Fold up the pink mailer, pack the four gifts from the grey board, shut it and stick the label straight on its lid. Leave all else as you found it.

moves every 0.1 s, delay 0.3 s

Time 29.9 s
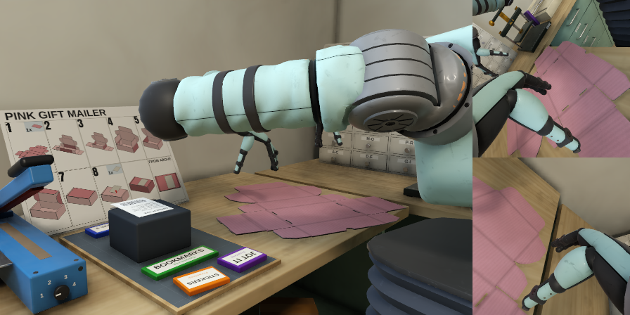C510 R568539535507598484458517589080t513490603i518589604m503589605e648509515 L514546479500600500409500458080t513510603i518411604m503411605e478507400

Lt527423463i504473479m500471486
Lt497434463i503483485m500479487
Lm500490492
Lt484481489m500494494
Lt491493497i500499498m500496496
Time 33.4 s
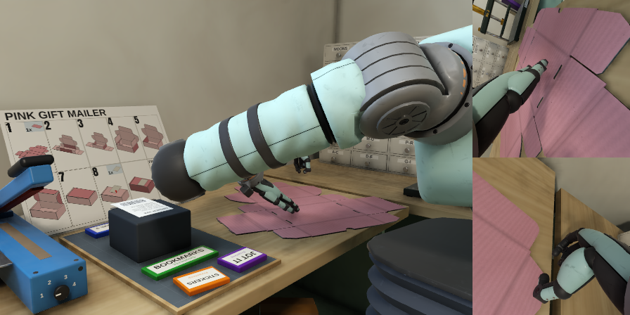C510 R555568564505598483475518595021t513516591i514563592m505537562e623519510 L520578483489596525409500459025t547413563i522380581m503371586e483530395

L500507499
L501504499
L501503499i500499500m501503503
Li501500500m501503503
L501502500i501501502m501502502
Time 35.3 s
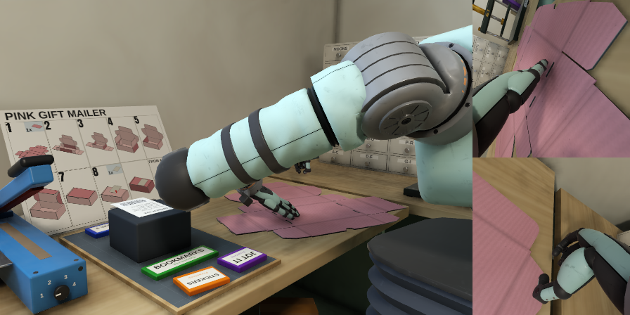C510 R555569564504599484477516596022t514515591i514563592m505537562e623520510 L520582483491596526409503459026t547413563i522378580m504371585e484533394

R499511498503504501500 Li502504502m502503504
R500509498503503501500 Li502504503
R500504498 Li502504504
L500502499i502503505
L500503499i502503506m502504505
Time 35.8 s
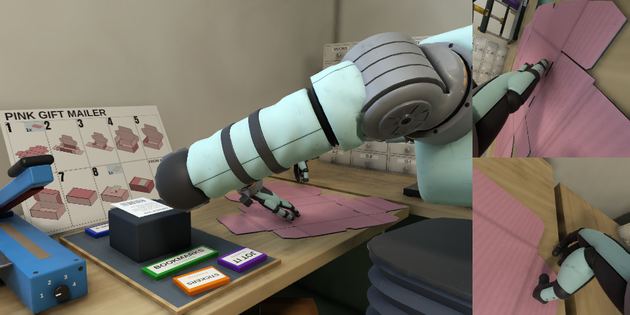C510 R554576564501599490483510598022t514515591i514563592m505537562e623524508 L520583483491596526409502459026t547413563i523379577m504370584e484533394

hold
Li501504506m502505506
R501500500 Lm502505506
R501501500 Lm502506506
Li501505506m502506507
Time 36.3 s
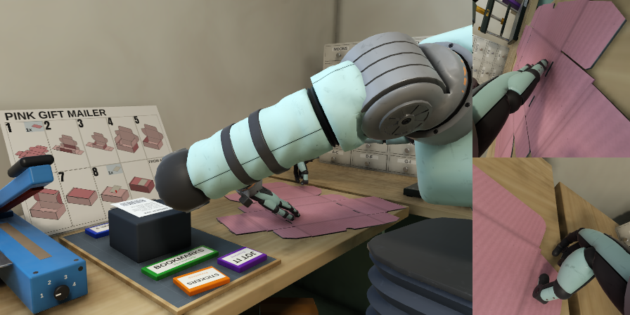C510 R554576563501599490483510598022t514515591i514563592m505537562e623524508 L520583483491596526409503459027t547413563i523378578m504370584e484533394

R502500500
R502501500 Li501505506
Li501506507m503505505
R501500499 L500503499m503504505
R501501499 Li501506507
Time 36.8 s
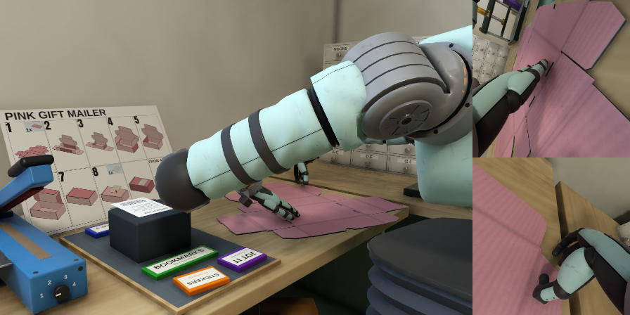C510 R554578564501599490483510598022t514515591i514563592m505537562e623525508 L520582483492596526409503459026t547413563i523378580m503370585e484533394

R500501500 Li501507507m503505505
R500501500 Lm503508508
R501501499 L500503499i501507508
R501501499 L500503499m503504504
Lm503504504
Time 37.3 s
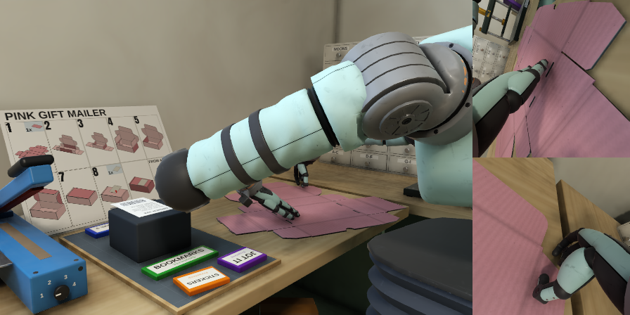C510 R554579564501599490483510598022t514515591i514563592m505537562e623525508 L520582483492596526409503459025t547413563i522379581m504371586e484533394

Li502505506
L499503500i502506506
hold
L500503499
R501499497 L500503499i501505505
R500499496 Li501506506m502504504
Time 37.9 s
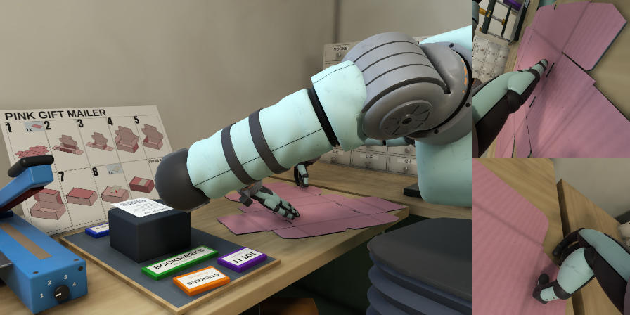C510 R554579564501600490483510598022t514515591i514563591m505537562e623525508 L520582483492596526409503459025t547413563i523379581m504371586e484533394

R500499496
R500499496 Li501507507
R500499496i499500500
R500500496
R501500496
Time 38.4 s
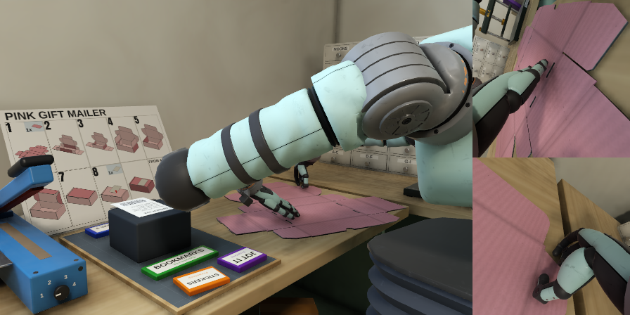C510 R554579563501600490483510598022t514515591i514563591m505537562e624526508 L520582483491596526409503459025t547413563i523379581m504372586e484533394

R501500496 Lm502503503
R501500496
hold
Ri500498501
hold
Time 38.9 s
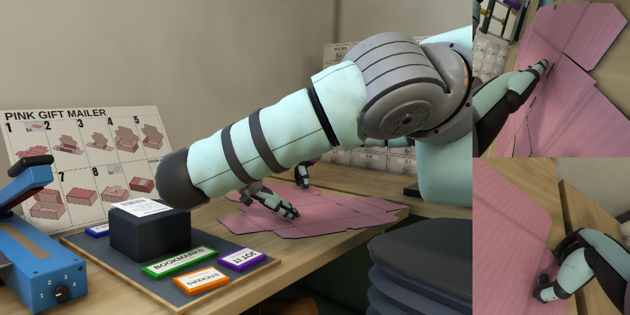C510 R554579561501600490483510598022t514515591i513564591m505537562e625526508 L520582483491596526409503459025t547413563i523380581m504372586e484533394

Ri500497501
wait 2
R501498497i500496500
R501494497501500500500
R502492498 Lm501503503
R503490498501499500500
R502489497502499500500i501495498
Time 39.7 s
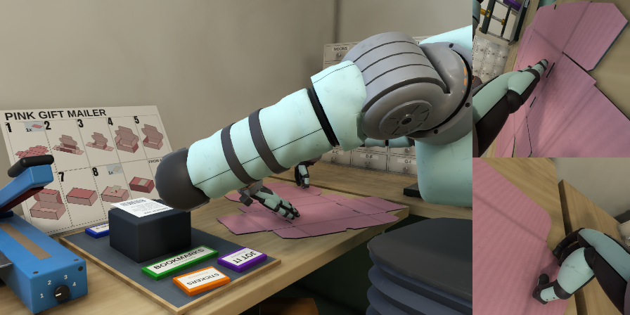C510 R554578560501600491483509598023t514515591i513565593m505537562e625526508 L520582483491596526409503459025t547413563i523379581m504372586e484533394

R501489497502499500500 Lm501503504
R501487497502499500500 Li500507506
R501485496503498501500i501495498 L499502499
R501485494503498501500 Lm501503503
R502485494503499501500i500498499 Li500505506m501502502
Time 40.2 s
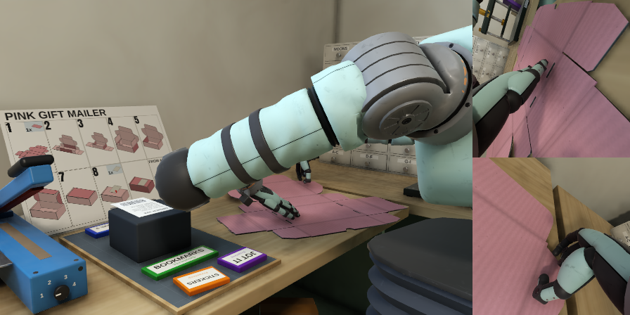C510 R555573560501600495482506598023t514515591i513564592m505537562e628525509 L520582483492596526409503459025t547413563i523380581m504371586e484533394

R502484495503498500500i500502501
R502484495503498500500e506493504 L499503500i501505506
R503484494504498501500i500503501 Li501506507
R503484493504498501500 Li501507507
R504483493503498501500
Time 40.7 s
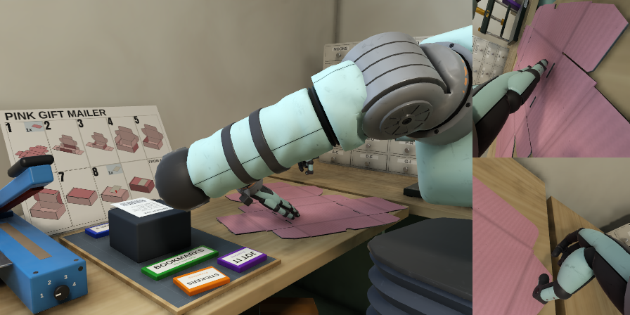C510 R556565557500600501478499598021t513515591i514562591m505537562e633523511 L520582483491596526409503459025t547413563i522379581m504371586e484533394

R503484493503499501500 Li501506507
R502490495502499500500 Li501507507
hold
Li500508508m500503503
Li501507506
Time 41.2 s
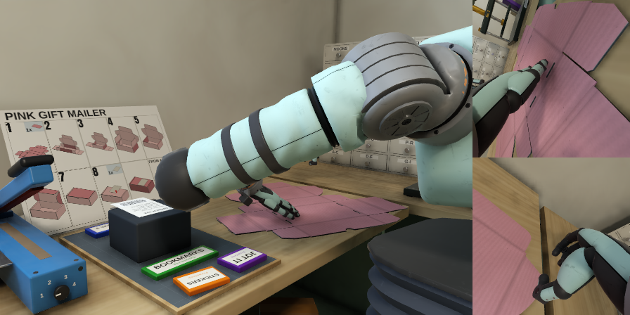C510 R557557554498600507475492597022t513515591i514563592m505537562e638521512 L520582483491596526409503459025t547413563i523379581m504371586e484533394

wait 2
L500503499i500507507
L502503500i500508508
L504503500
L506503501
L508504501
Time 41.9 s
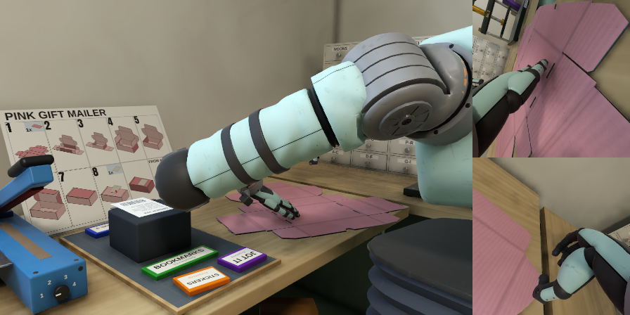C510 R557557554498600507475493597022t513515591i514563592m505537562e638521512 L520582483491596526409503459024t547413563i522380581m503372586e484533394

L508503501i502506507
L507503501i503506506m502501501
L507504501i504505505
L507504500i505504504m502500501
L507503500i506503503m502499500
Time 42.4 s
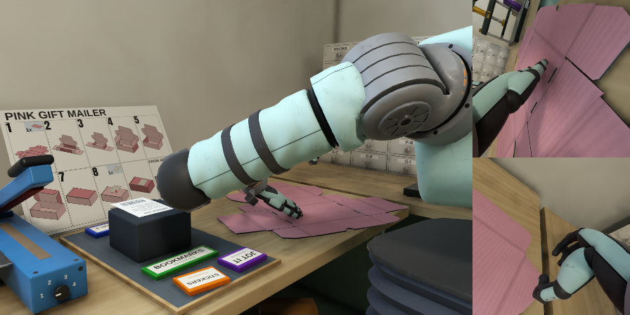C510 R557557554498600507475493597022t513515591i514563592m505537562e638521512 L524582484492596526409503459023t547413563i520381584m503373587e485533395

R501499500 L507503500
L505503500i506503504
Lm501500500
L502502499i505504504
Li505506506m501500500
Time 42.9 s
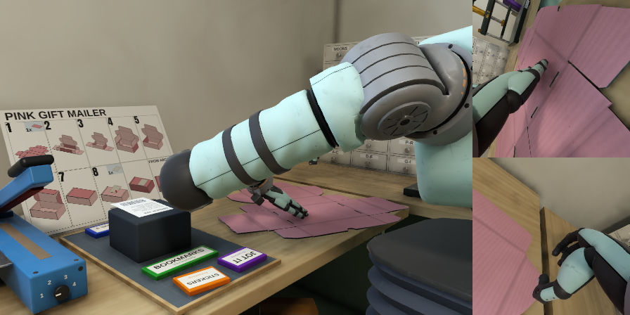C510 R557557554498600507475493597022t513515591i514563592m505537562e638521512 L526582484491596526409503459025t547413563i521380582m504371586e485534397

L501503499499500503500i505507506m501501500
Li505505504
Li505504504m501500500
L501503499i505503503m500500499
R502500498 Lm500500499
R512503493498498500500 Lm500500499
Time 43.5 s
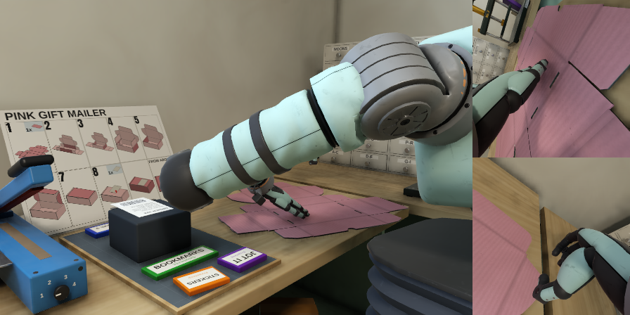C510 R557557554498600507475493597022t513515591i514563592m505537562e638521512 L527582484491596526409503458025t547413563i522380582m504371586e485534397

R524507487496496499500 Lm500500498
R528510485495495498500 Lm500500498
R528510485495494498500 Lm500500498
R528510484495494499500 Li505504504m500500498
R529511484495495499500 Lm500500497
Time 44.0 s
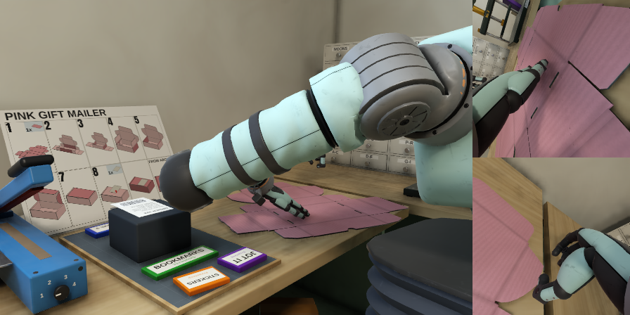C510 R566561550499600503470497595022t513515591i514563592m505537562e647523512 L527582484491596526409503458025t547413563i522379581m504371586e485534397

R528511485495495498500 Lm500499497
R527512485495495498500 Lm500499496
R525513484495495498500 L501502499m500500498
R522512484496496498500 Lm500500501
R521512483497496499500 Lm500499501
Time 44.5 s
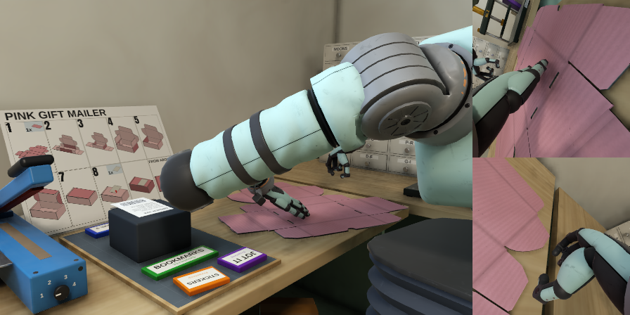C510 R581567541502600495460506592022t513515591i514563592m505537562e664523509 L527582484491596526409503458026t547413563i522379581m504370583e485534397

R522512483497496499500 L501503499
R523512484497496498500 Lm500502503
R522511486497497498500 Li505505505
R514506491498498499500 Lm500502502
hold
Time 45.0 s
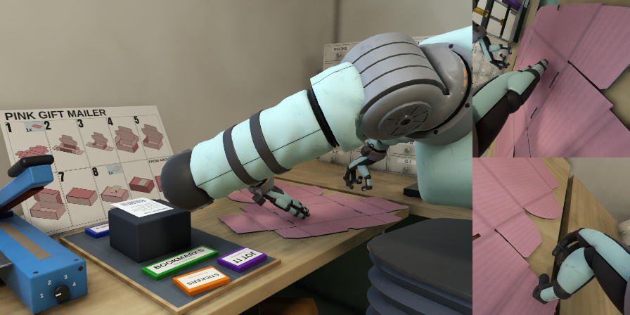C510 R593575532505599489453512588022t513515591i514563592m505537562e676522505 L527582484491596526409503458026t547413563i522379581m504369584e485534397

Li505505505
Lm500501502
hold
R500500500 Lm500502502
R501501500 Lm500503503
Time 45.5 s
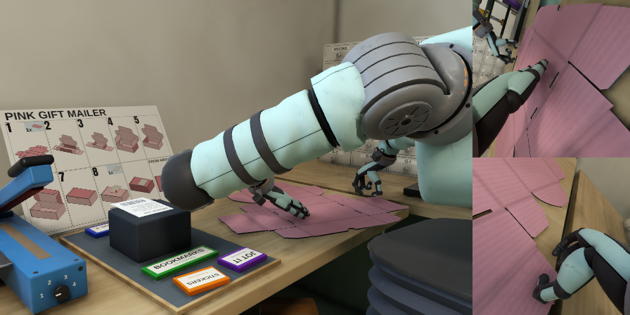C510 R597577530506599488452514587022t513515591i514563592m505537562e680521504 L527582484491596526409503458026t547413563i523379581m504370584e485534397

R501502499 Li505505506
R500501499 Lm500502502
R500501500
R500501500 Li505505505
R500501500 Li505505505
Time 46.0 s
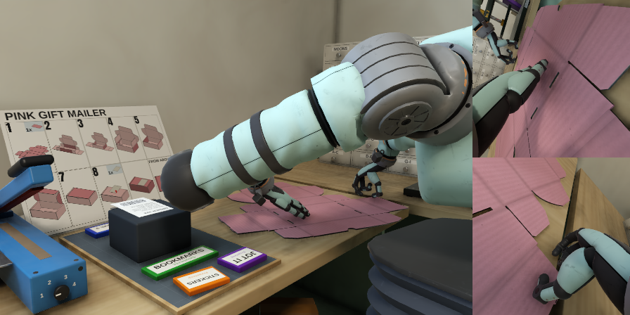C510 R597578530507599487452514587022t513515591i514563592m505537562e679522503 L527582484491596526409503458025t547413563i522379581m503371585e485534397

hold
hold
Li505504504
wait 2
R501499498 Li505504504m501502502
R502499496
R502499495
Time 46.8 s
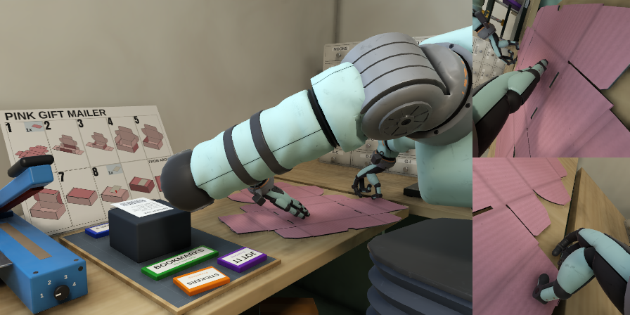C510 R597579530507599487452514587022t513515591i514563592m505537562e679522503 L527582484491596526409503458025t547413563i523379581m503371585e485534397

R502499495 Li505505504m501502503
R502499495
R502499495 Li505506505
R503499494
R504500494 Li504506505
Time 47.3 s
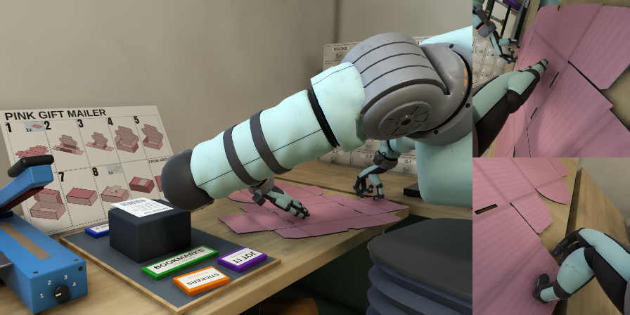C510 R598579528506599488452514587022t513515591i514563592m505537562e680522503 L527582484491596526409503458025t547413563i523379581m504371585e485534397

R504500494
R504500494i499498500 Li504505505m500502502
R504500495 Li503505506
R503499495
R503499495i500498500 Li502506507
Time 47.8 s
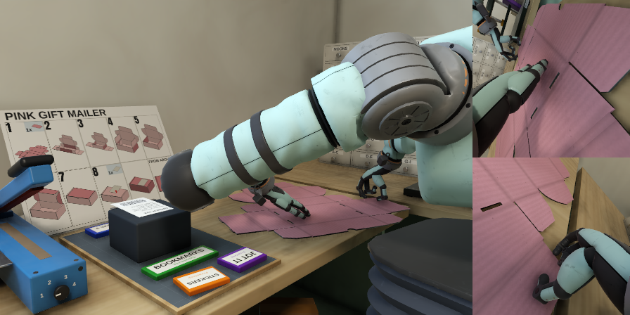C510 R600579525506599488452514587023t514515591i514565591m505537562e682521502 L527582484491596526409503459025t547413563i524380580m504371585e485534397

R504499495i500497500
R504500495 Li501506507m499503503
R503500495
R503500495 Li500506507
R504500495
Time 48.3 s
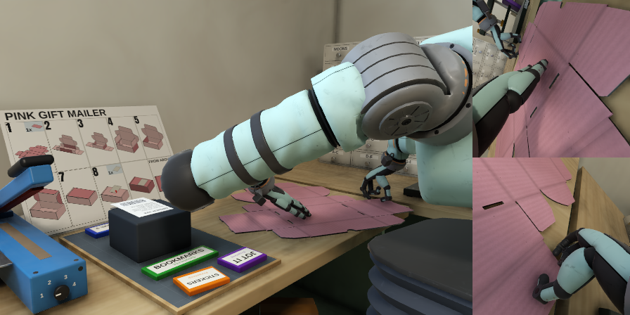C510 R602579523506599488452514587022t514515591i513564591m505537562e684520501 L527582484491596526409503459026t547413563i525379580m504371585e485534397

R504499494
R504499494 Li499507508
R503499495
R503499496
R503499495 Li500508508m501502503
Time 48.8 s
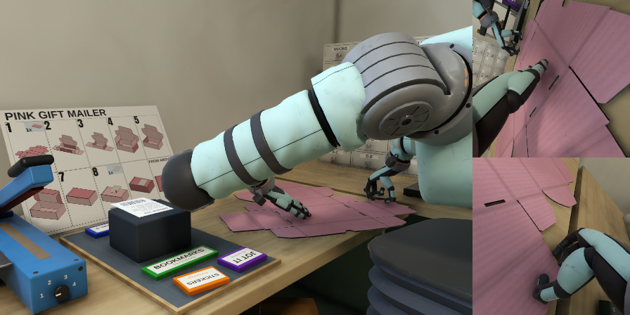C510 R604579520506599488452514587022t514515591i513563592m505537562e686520500 L527582484491596526409503459025t547413563i524378580m503371585e485534397

R503499495 Li500509509
Li500509508
Li500507507m501502502
Lm501503503
Lm502502502
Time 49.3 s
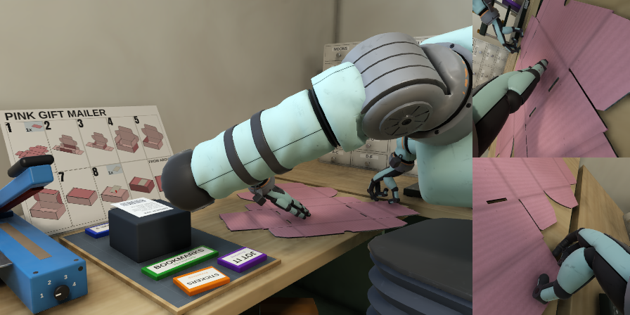C510 R605579519506599488452514587022t514515591i513563592m505537562e687519500 L527582484491596526409503459025t547413563i522380581m503371586e485534397

hold
Li501507507
hold
Ri500499499
R500497499t499497500i499503499
R499488501t499493502i499509502
R497480505t499489506i499512506 Li501508507
R490484515499500499500
R483493526498501499500 Li501508508
R479497529497501499500 Li501508508
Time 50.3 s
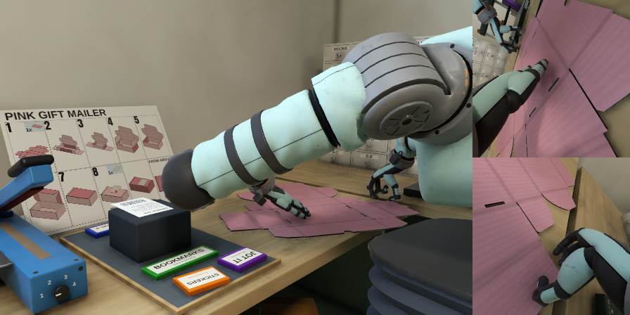C510 R604574520506599488452514587031t513509593i513570594m505537562e687516500 L527582484491596526409503459025t547413563i522379581m503371586e485534397

R479497528497500498500
R480497527498500498500
R480496526498501499500
R480496526498501499500 Li500508509
R479496527498500499500
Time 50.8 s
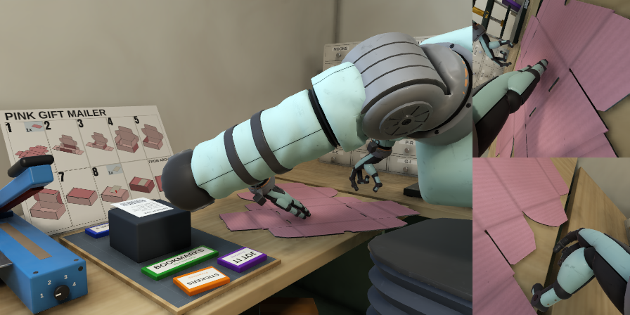C510 R594573535509598482453521586039t512504597i512575597m505537562e674520507 L527582484491596526409503459025t547413563i523380581m504371586e485534397

R479498527498500499500
R480499527498501498500 Li501508508
R481498526498501498500 Li501507507
R482498524498501499500
R489498514 Li501508508
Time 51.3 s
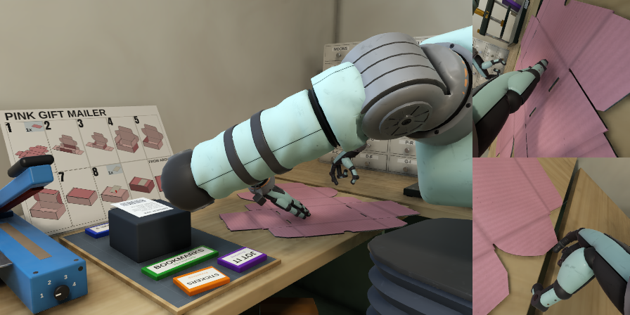C510 R582572550512596476455527585039t513504597i512575597m505537562e657522511 L527582484491596526409503459025t547413563i522379581m504371586e485534397

R497498504501500500500
hold
Lm501503502
hold
R499502500
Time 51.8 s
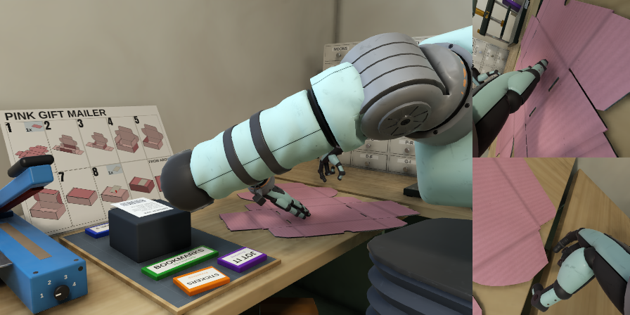C510 R577571557513596473456530585039t513504597i512575597m505537562e648521512 L527582484491596526409503459025t547413563i522379581m504371586e485534397

R498504500 Lm501504503
R499504500 Lm501503503
R499503500
R499504500 Li501509508
R499504499
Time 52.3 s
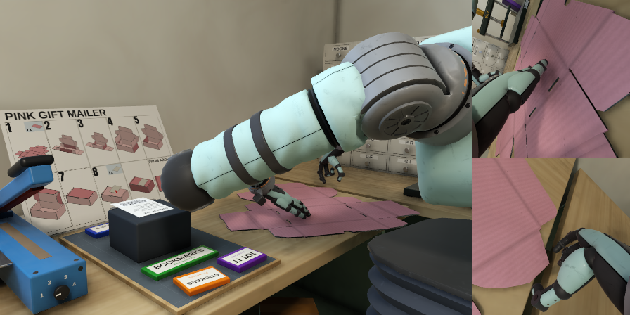C510 R577573557513596474456529585039t513504597i512575597m505537562e647522512 L527582484491596526409503459025t547413563i522379581m504372585e485534397

R499504499501500500500 Lm501503504
R500505500
R500505499 Lm501502503
R499504498 Li501508508m501503504
R499503499
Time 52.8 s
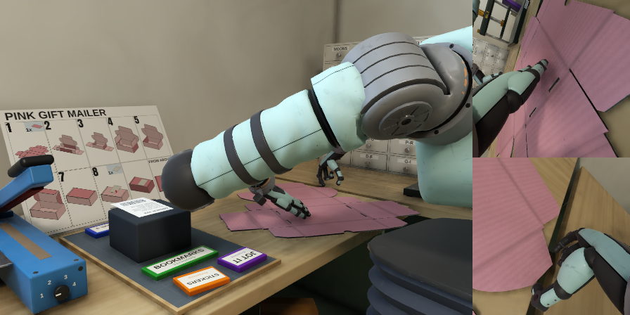C510 R577576557513596474456529585039t513504597i512575597m505537562e646524512 L527582484491596526409503459024t547413563i522380581m504372586e485534397

R499504499 Lm501502503
R499504499 Li501508509m501502502
R500503499 Li501509509
R501501498 Li501509509m501501502
R503500496 Li501508508
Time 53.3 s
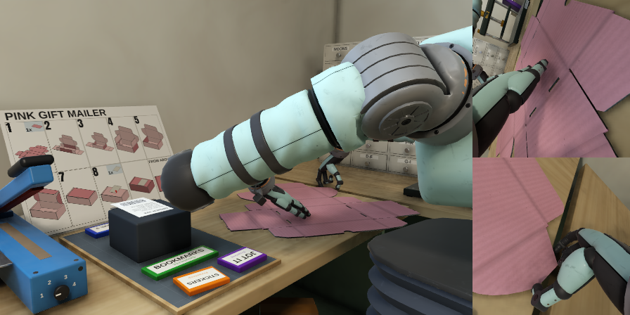C510 R576579557513596474456529585039t513504597i512575597m505537562e646525511 L527582484491596526409503459025t547413563i522380581m504371586e485534397

R504499496 Li501508508
R504498496 Lm501502503
R504498495 Lm501503504
R503499495 Lm501504504
R503500496 Lm501505505
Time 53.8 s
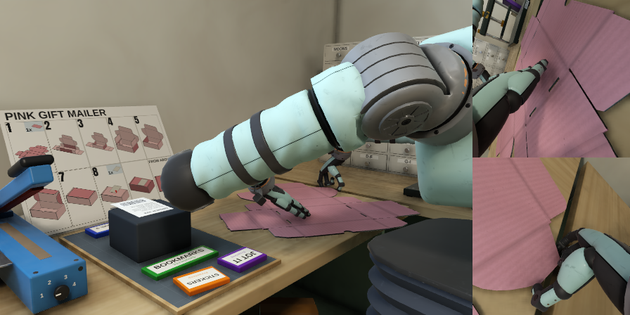C510 R578580556513596475456529585039t513504597i512575597m505537562e648525511 L527582484491596526409503459025t547413563i522380582m504371586e485534397

R503500496 Lm501504503
R502499497 Lm501502501
L499503499m501500500
Lm501501501
R500498499 Li501508507
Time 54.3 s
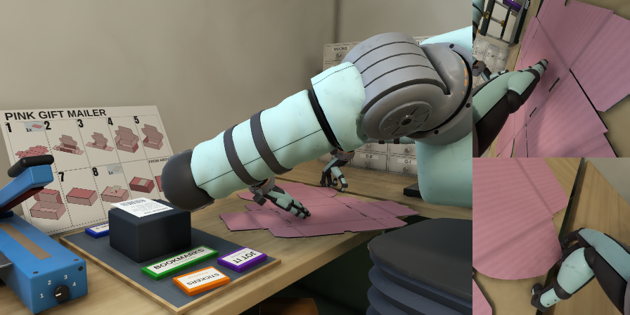C510 R579580554513596475456529585039t513504597i512575597m505537562e650526511 L527582484491596526409503459024t547413563i522380582m504372586e485534397

Lm501501501
R501496499
R501492498500499499500
R499490497
R498490496i500499500 Li501508508
R496490497
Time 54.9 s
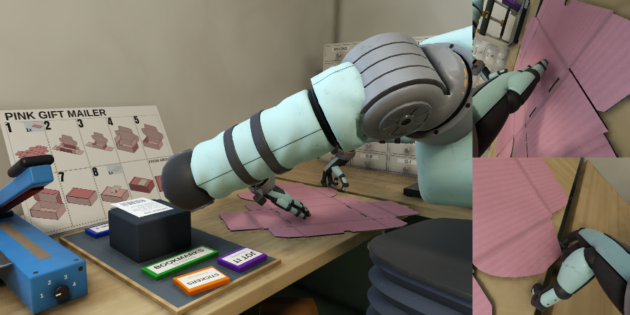C510 R580578554514596475455529585039t513504597i512575597m505537562e651525511 L527582484491596526409503459025t547413563i522380581m504371585e485534397

R493490497
R492490497
R493491498i501498501 Li501509509
R494493498 Lm501501502
R494493498
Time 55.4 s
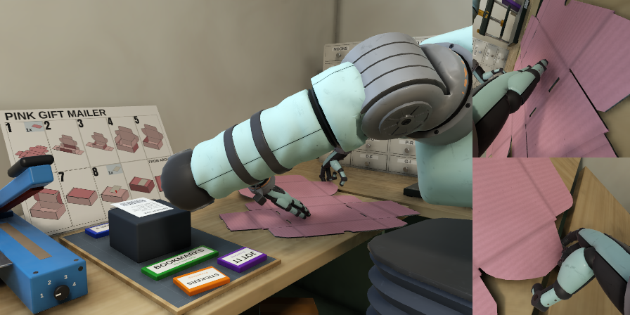C510 R577574553514596474456529585039t513504597i512575597m505537562e649523512 L527582484491596526409503459025t547413563i522380581m504371585e485534397

R494492498i502498500
R495491497501499499500 Li501508508
R495491496502498499500i502497500 Lm501503503
R494491497503497499500
R495490496i502497500 Li501507507m500502502
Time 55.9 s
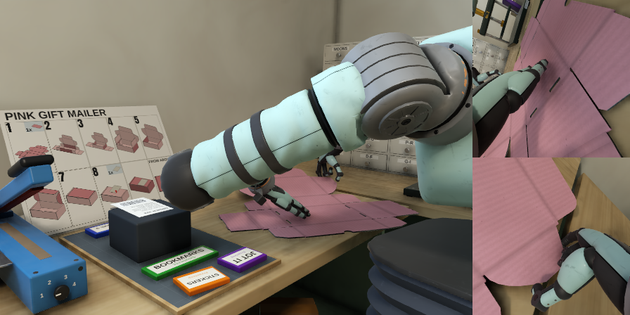C510 R574570552515596475456529585039t513504597i512575597m505537562e647521512 L527582484491596526409503459025t547413563i522380582m504371586e485534397

R498488495501498499500 Lm500500499
R501487495501498499500 L499503499
R501487495
R500487494501499500500 Li502506506
R500486493502498499500
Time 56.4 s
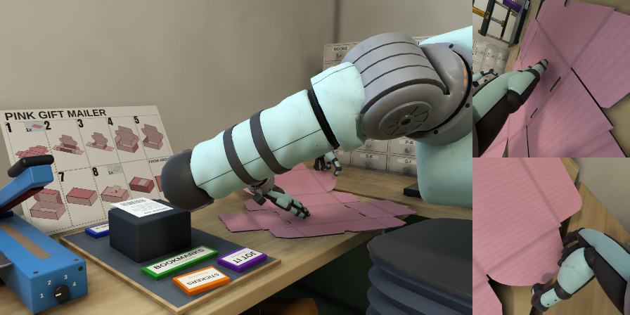C510 R573565551517596479454527584039t513504597i513575597m505537562e646519513 L527582484491596526409503459024t547413563i522380582m504372586e485534397

R501485492
R501486492501499500500
R501487493501498500500 Li502506506
R502486493501498499500
R502486492 Li502505506
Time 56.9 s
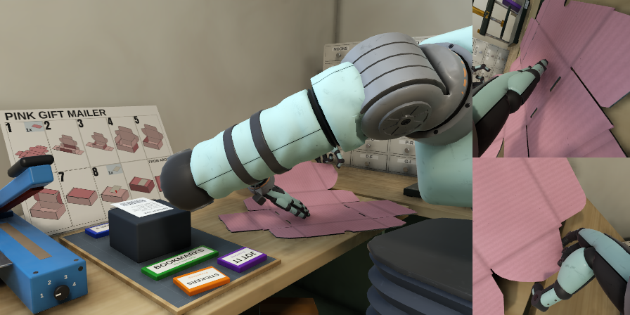C510 R574558548518597481453525584039t513504597i513575597m505537562e648516514 L527582484491596526409503459025t547413563i522380582m504372585e485534397

R502486491501499499500
R502487491
R502489491501498500500 Li502509508m500500501
R502490491502498500500i501499500 Li501509509
R503490491 Li502505505
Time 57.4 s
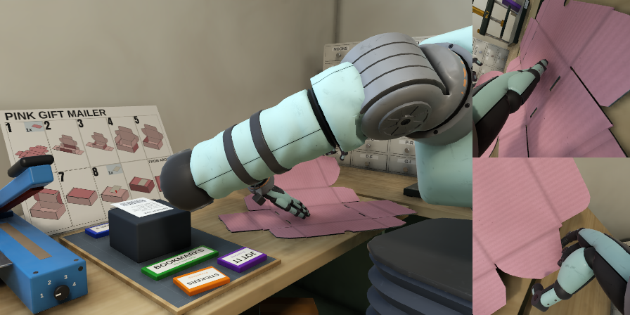C510 R575552544520597483452524584039t513504597i513574597m505537562e651512515 L527582484491596526409503459025t547413563i522380582m504371585e485534397

R502492494500499499500i500499500 Li502506505
R500496497 Li502505504m500500499
Lm500501500
L500502500m500501500
Lm500501501
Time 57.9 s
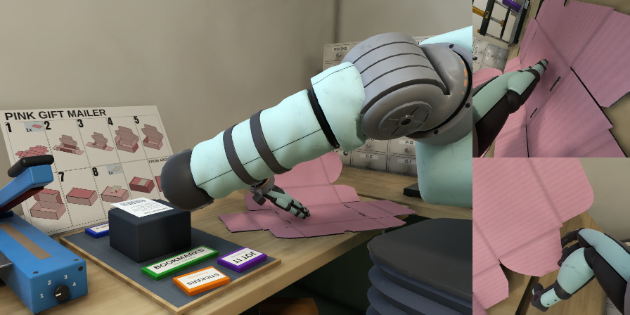C510 R576548541521597485450524583039t512504597i513575597m505537562e652510515 L527582484491596526409503459025t547413563i522380581m504371585e485534397

hold
L500503499
Lm500501502
Li502505506
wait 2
L500503499
L500504499
Li502506507
L500504499
